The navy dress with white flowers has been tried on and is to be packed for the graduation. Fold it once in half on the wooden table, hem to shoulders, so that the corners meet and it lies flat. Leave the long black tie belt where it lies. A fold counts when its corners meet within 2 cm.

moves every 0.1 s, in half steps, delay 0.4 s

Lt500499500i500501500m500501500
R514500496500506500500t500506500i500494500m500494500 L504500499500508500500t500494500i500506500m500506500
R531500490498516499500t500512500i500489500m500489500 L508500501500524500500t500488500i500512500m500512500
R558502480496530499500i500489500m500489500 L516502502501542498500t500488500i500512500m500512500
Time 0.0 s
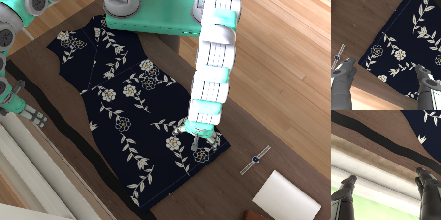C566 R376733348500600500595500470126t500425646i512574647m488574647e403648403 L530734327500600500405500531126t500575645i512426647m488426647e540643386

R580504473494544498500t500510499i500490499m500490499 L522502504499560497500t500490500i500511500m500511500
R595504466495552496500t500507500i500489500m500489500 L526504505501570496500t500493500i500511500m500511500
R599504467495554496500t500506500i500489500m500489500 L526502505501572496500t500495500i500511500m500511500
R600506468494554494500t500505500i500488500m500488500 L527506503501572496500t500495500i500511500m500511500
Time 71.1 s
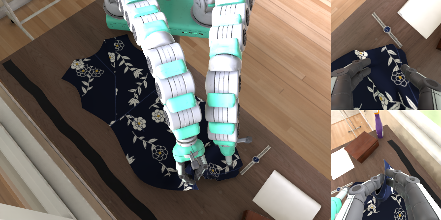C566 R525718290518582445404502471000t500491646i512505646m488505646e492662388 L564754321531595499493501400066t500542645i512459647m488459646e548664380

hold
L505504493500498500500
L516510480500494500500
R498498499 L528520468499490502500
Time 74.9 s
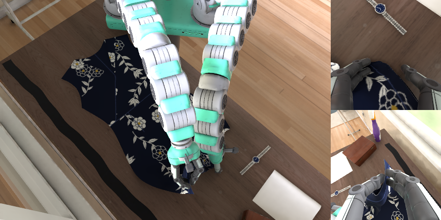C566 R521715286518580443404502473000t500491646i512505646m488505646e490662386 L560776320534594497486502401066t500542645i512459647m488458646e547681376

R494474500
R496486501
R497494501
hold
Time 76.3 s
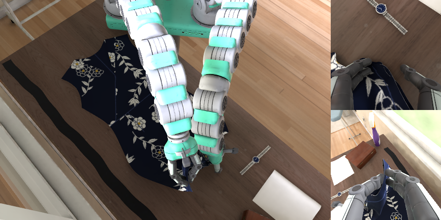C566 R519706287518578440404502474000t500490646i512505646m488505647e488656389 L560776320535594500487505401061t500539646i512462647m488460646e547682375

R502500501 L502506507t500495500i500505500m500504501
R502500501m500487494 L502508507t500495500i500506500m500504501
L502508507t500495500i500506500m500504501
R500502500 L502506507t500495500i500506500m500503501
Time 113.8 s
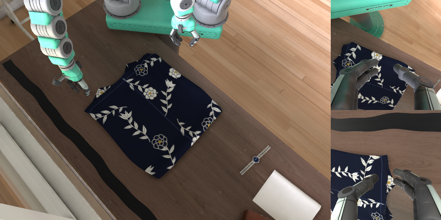C566 R419754386514597481423523559032t500475645i512524647m488524647e410637439 L525728429514599498592487463033t500525646i512476647m488476646e566625448

done
